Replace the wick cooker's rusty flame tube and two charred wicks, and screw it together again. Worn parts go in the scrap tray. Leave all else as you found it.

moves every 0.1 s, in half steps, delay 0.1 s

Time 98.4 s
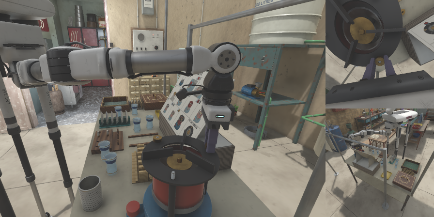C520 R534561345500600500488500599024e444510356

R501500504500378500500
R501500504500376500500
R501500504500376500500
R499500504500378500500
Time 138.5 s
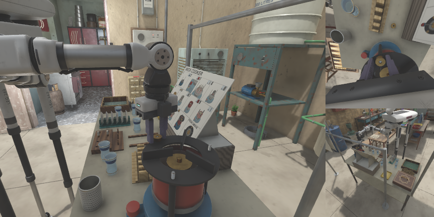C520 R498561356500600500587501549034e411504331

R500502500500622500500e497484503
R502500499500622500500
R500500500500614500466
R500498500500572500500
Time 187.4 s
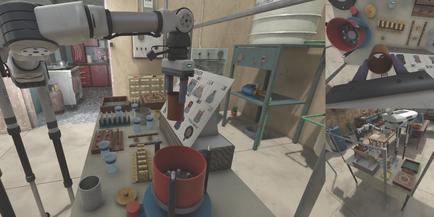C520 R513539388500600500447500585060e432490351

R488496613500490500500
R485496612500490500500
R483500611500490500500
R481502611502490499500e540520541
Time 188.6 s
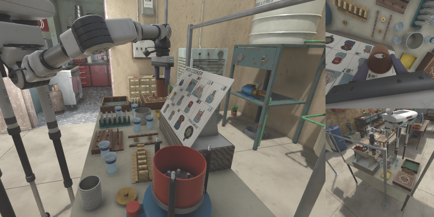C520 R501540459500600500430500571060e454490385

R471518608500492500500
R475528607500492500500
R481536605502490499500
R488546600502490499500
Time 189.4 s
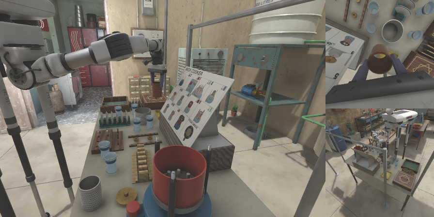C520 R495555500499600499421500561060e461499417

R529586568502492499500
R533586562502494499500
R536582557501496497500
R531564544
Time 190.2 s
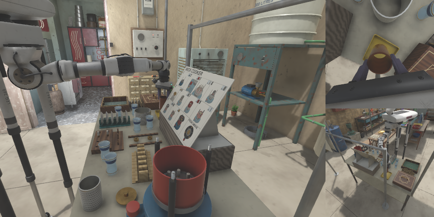C520 R506584522500600500417500556060e457519447

hold
hold
R504524499
R508550499
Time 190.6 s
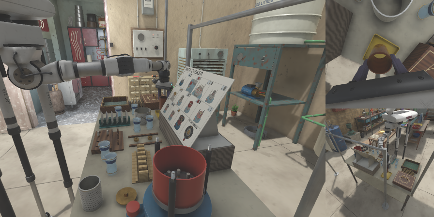C520 R506584522500600500417500556060e457520447

R508562497
R504554499
R501542497
R500530500502500499518
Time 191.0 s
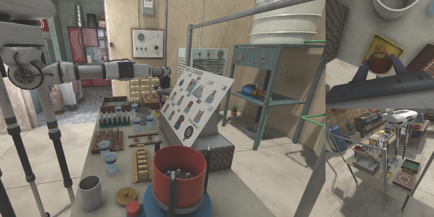C520 R508595522500600500417500556060e457525448

R500518500
R500506500500500500500
hold
hold
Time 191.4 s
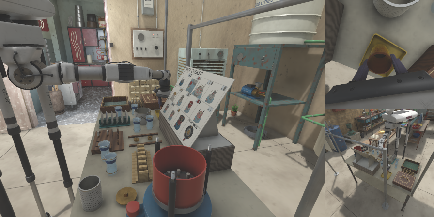C520 R508599522500600500417500556061e457527448

hold
hold
hold
hold
R500478500
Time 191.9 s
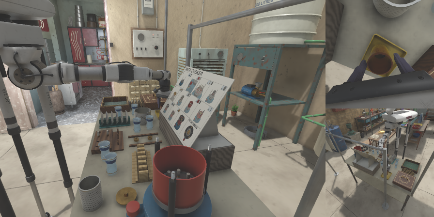C520 R507599522500600500417500556078e457527448

R499452498
R496428495
R488418490500502500460
R475412473500504500460
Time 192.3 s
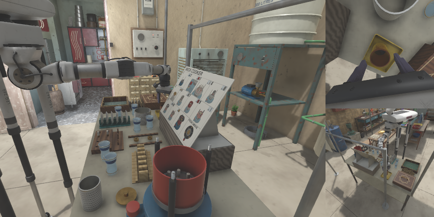C520 R507588521500600500417500556078e457522446

R464414454500506500460
R459424434501510502500
R459438421499512503460
R463450411499512503460
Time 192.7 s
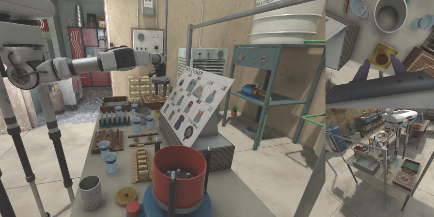C520 R499571510501600501420500561050e461510430

R469456403499512503500
R477464396499512503500
R482472394499512503500
R490480391501514502500
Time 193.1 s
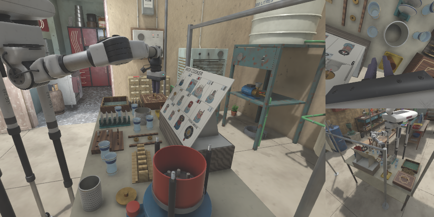C520 R492562487500600500427500568018e461500402

R498484390500514500500
R504486388499512503500
R508488388499512503500
R513492389498512501500
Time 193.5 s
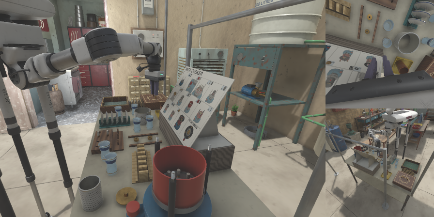C520 R492559466500600500433500574018e457497386

R515492390500512500500
R518490391501512502500
R520490391501512502500
R522490390498512501500
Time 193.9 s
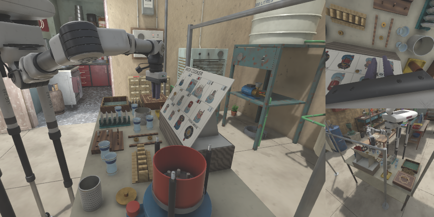C520 R495557443500600501440499580018e448495368

R523490389498514501500
R522490392500514500500
R521490394500512500500
R523490394498512501500
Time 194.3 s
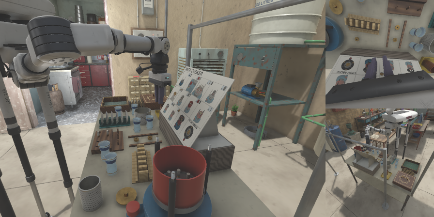C520 R499554420500600501448499585018e439495355

R527490392498512501500
R527492392500512500500
R525492393500512500500
R523490394500512500500
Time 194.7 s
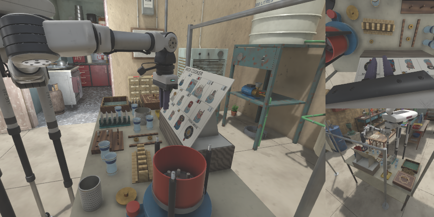C520 R504552397500600501455499589018e430496346

R524488396500512500500
R524488396497512499500
R524486396497512499500
R523486394500512500500
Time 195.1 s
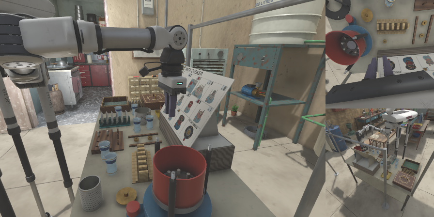C520 R509550374500600500463500593018e425496342

R522490392500512500500
R522492392498510501500
R520492397497506499500
R517494417499504498500
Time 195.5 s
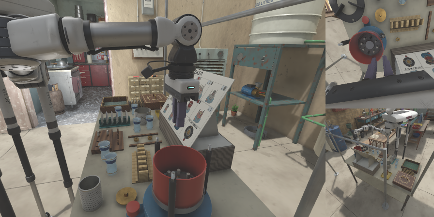C520 R513548351499600500471500596018e424498340

R510496441
R506498470
hold
hold
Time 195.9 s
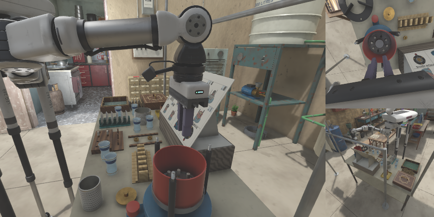C520 R515547340500600501472499596018e425499341

hold
hold
R504518501499506496500
R510542498499514492500
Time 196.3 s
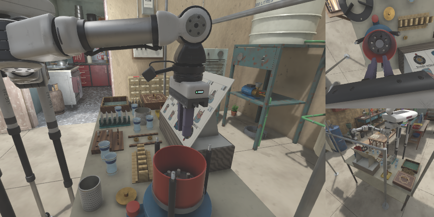C520 R515547340501600500472500596018e425499341

R516568496499524485500
R521582494501534478500
R526590495502540476500
R525588493504540475500
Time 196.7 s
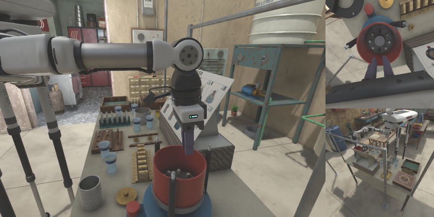C520 R519562339512599498492503600018e422504337

R525576493503532478500
R521560494503522484500
R513546500503512490500
R504534501
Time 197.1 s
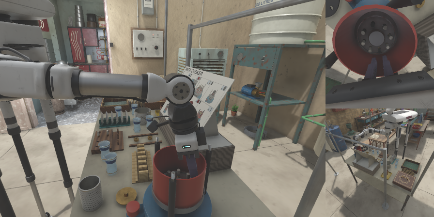C520 R524577338525597496514500599018e419513334

R500520500
hold
hold
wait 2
R497506499
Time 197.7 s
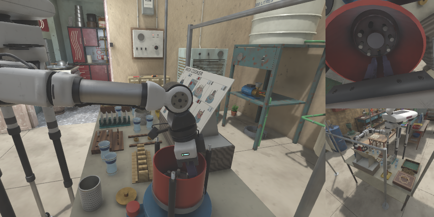C520 R524581338526597497515500599018e419515333

R496516499498502501500
R498530501
R501538502500500500500
R500528500
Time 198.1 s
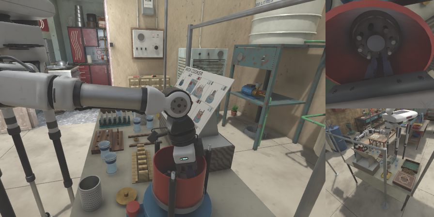C520 R523585338526597496515500599018e419516333

hold
hold
R500500500500500500482
R500500500
hold
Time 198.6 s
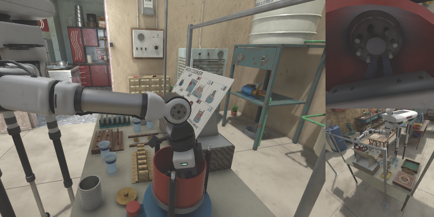C520 R523587338526597496515500599018e419518333

hold
hold
hold
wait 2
R500484500
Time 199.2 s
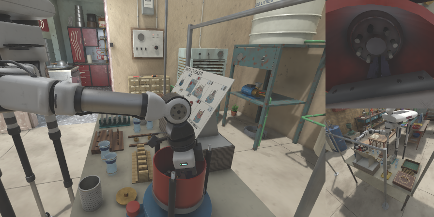C520 R523587338525597496515500599009e419518333

R500468500
R501452502
R501446502
R501448502
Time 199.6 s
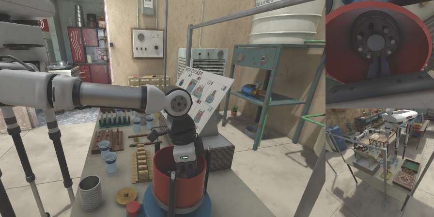C520 R523580339526597496515500599009e419514333

R500460500
R500478500
hold
R500498500
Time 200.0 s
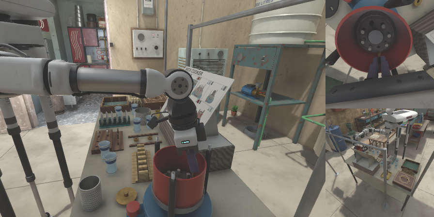C520 R523573339526597496515500599009e418511334

R500500500
R500496500
R500478500
R500454500
R499438498
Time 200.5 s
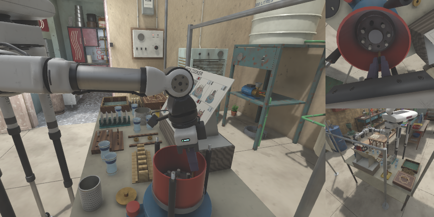C520 R523570339526597496515500599009e418509334

R500430500
R501424502
R499418509
R495408521
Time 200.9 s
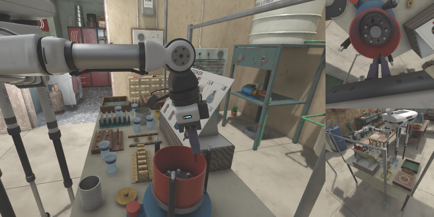C520 R523556339526597496515500599009e418503335

R491404533
R486414554
R482432573501498502500
R475454588e498484505
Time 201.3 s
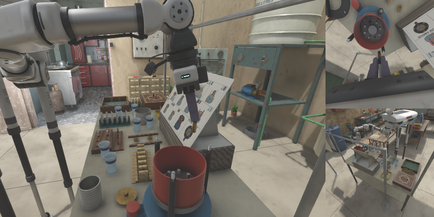C520 R522537346526597496515500599009e417493338

R472468598500498500500e503500501
R473482601e504496505
R474492605e514504508
R475500607501498502500e525514510
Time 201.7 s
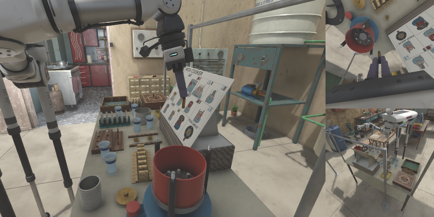C520 R516530366526597496514501599009e417491339

R477504606e526508514
R479508606e527496520
R477508606500498500500
R478514608
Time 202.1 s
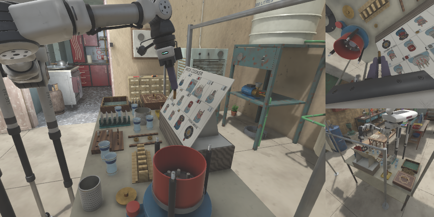C520 R512530389525597496513501599009e423491342

R480518609
R482518609e552520537
R482514609502498499500e555526540
R483514611e552512549
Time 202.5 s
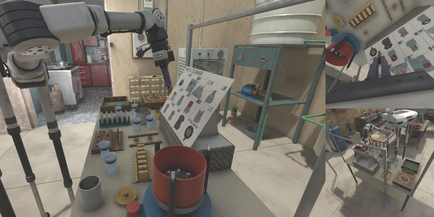C520 R508533412525597496512501599009e431491349

R484514612500498500500
R481514611
R483514606
R485516605502498499500
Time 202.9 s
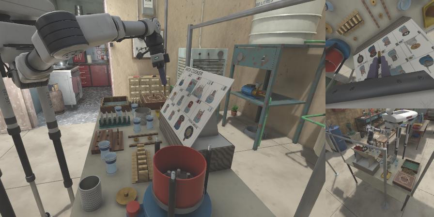C520 R504536436526597497511501599009e442492361

R488518607
R490520608500498500500
R493524609
R496526610
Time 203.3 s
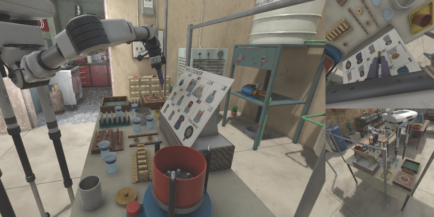C520 R502540458525597497510500600009e451491377

R500524611502498499500
R504528609
R506534604
R513540600
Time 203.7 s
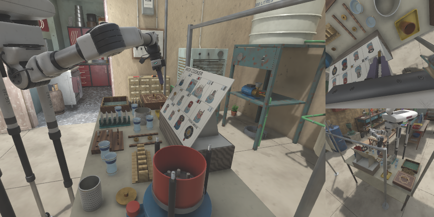C520 R502546482525597497509500600009e458493398

R520546595502498499500
R524556589
R531566580499498498500
R538574569
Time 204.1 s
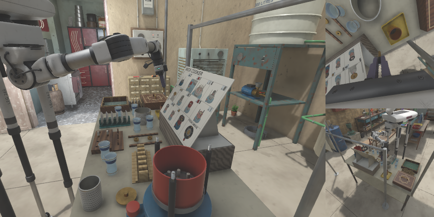C520 R507557504525597498508500600009e461503423

R543582561501498497500
R545590547
R545596535502498499500
R541596525
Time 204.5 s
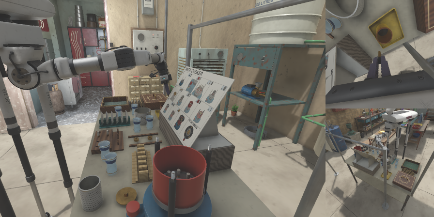C520 R516575516525597498507500600009e460515439

R537592520
R529574515
R521554510
R511528502
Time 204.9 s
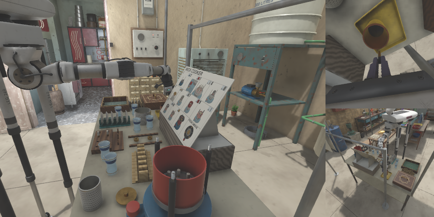C520 R522591520525597498507500600009e457524447

R504510501
hold
hold
hold
R499516498
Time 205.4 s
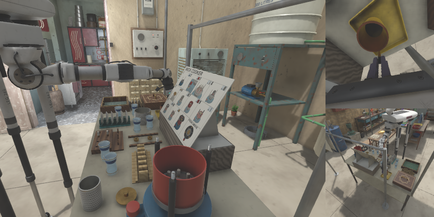C520 R524595521526597499507500600009e456526449

R499532498
R499538498
R498534501
R498530501
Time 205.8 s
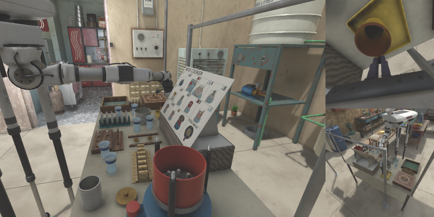C520 R523600521525597499507500600009e456529449

R500524500499500498515
R500514500500500500511
hold
hold
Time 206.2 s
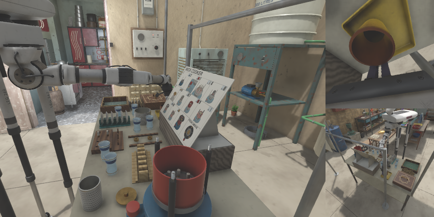C520 R523605521526597498507500600009e455532450

hold
hold
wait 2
R503476501
R501448502498498501500
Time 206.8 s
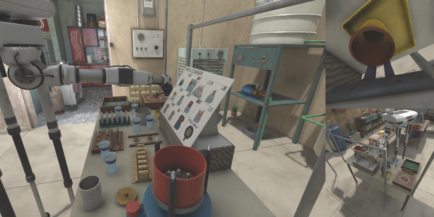C520 R523604521525597498507500600020e455531450

R492422496498492501500
R483408487496488501500
R471400474495480504500
R462402465494472506500
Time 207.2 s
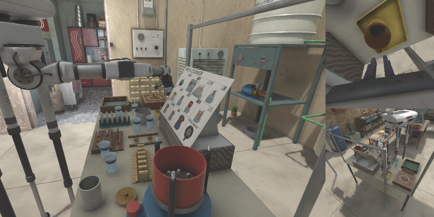C520 R521588519525597498500502600020e458523446

R456406454492464507500
R451408448493458509500
R449414436491456510500
R451422424491454510500
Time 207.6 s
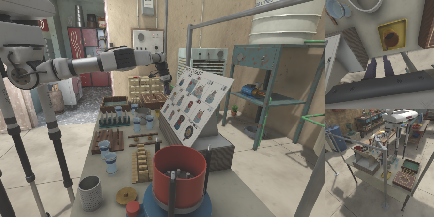C520 R511568509521598500473506596020e462510430

R454432415493454511500
R458440409493454511500e498474401
R464446402493452511500
R469454398495452510500
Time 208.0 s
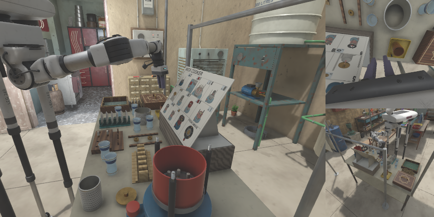C520 R501554491515599501442508581020e462501409

R476462394495452508500
R482468392495452508500
R487476388497454510500
R491480388497454510500
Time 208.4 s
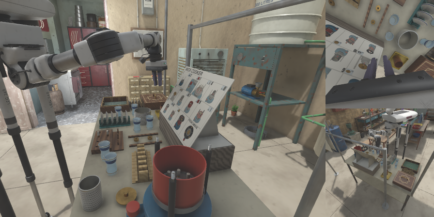C520 R496546469509600501417507556020e458498388

R495484387497452510500
R500488389499452509500
R504492390501452508500
R508494388501454508500
